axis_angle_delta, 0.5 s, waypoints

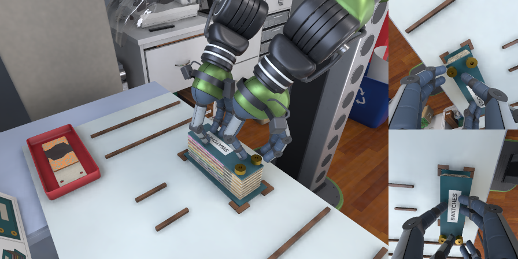R 463 117 100, 0 0 -100, -98 -18 0, 20, tips 0 -19 146, 12 18 147, -12 18 146. L 439 216 103, -2 1 -100, 83 -56 -2, 28, tips 0 23 145, 12 -21 146, -12 -22 147. Base. Camera 749 465 446, -46 -66 -60, -81 59 -3

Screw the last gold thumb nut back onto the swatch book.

right gripper: 2.0; thumb: 0.0 0.0 0.0; index: 0.0 0.0 0.0; middle: 0.0 0.0 0.0
left position: 0.0 0.0 -0.7; gripper: 2.8; thumb: 0.0 0.0 0.0; index: 0.0 0.0 0.0; middle: 0.0 0.0 0.0
base: 0.0 0.0 0.0
